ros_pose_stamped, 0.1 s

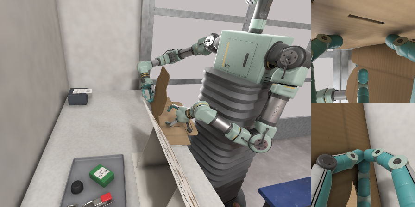R 385 -333 67, 1 67 -74, 36 -70 -62, 0, tips 0 -7 145, 7 5 146, -6 5 146. L 342 -144 34, 13 -80 -58, 81 43 -41, 69, tips 0 44 147, 36 -20 146, -36 -21 147. Base. Camera 870 562 549, -45 -77 -44, -88 47 8
right_pose: {position: {x: 0.3849, y: -0.3327, z: 0.0675}, orientation: {x: -0.918, y: -0.171, z: -0.070, w: 0.351}}
right_gripper: {position: 0.0000}
right_thumb: {thumb_x: 0.0000, thumb_y: -0.0068, thumb_z: 0.1454}
right_index: {index_x: 0.0069, index_y: 0.0049, index_z: 0.1463}
right_middle: {middle_x: -0.0058, middle_y: 0.0054, middle_z: 0.1464}
left_pose: {position: {x: 0.3416, y: -0.1435, z: 0.0337}, orientation: {x: 0.381, y: 0.804, z: -0.376, w: 0.258}}
left_gripper: {position: 0.0690}
left_thumb: {thumb_x: 0.0000, thumb_y: 0.0443, thumb_z: 0.1465}
left_index: {index_x: 0.0359, index_y: -0.0202, index_z: 0.1463}
left_middle: {middle_x: -0.0364, middle_y: -0.0211, middle_z: 0.1469}
base: {forward: 0.0000, left: 0.0000, turn_left: 0.000}

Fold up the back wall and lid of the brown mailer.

right_pose: {position: {x: 0.3749, y: -0.3277, z: 0.0588}, orientation: {x: -0.940, y: -0.064, z: -0.045, w: 0.332}}
right_thumb: {thumb_x: 0.0000, thumb_y: 0.0009, thumb_z: 0.1415}
right_index: {index_x: -0.0032, index_y: -0.0011, index_z: 0.1393}
right_middle: {middle_x: 0.0037, middle_y: -0.0014, middle_z: 0.1394}
left_pose: {position: {x: 0.3436, y: -0.1416, z: 0.0271}, orientation: {x: 0.378, y: 0.808, z: -0.375, w: 0.251}}
left_gripper: {position: 0.0792}
left_thumb: {thumb_x: 0.0000, thumb_y: 0.0596, thumb_z: 0.1475}
left_index: {index_x: 0.0362, index_y: -0.0203, index_z: 0.1468}
left_middle: {middle_x: -0.0361, middle_y: -0.0210, middle_z: 0.1469}
base: {forward: 0.0000, left: -0.0001, turn_left: -0.001}
